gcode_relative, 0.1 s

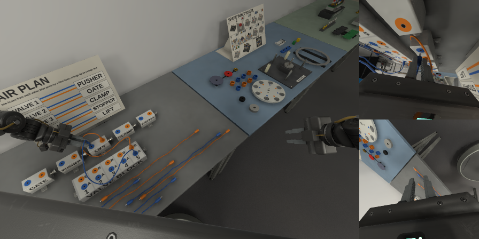R 471 -345 246, 42 29 -86, -86 -18 -48, 22. L 415 484 88, 20 -68 -71, 96 28 0, 11. Base. Camera 123 10 753, 59 8 -81, 14 -99 0

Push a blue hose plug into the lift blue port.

T2 G91 G1 X0.0 Y0.0 Z0.0 A0.0 B0.0 C0.0 S0.2
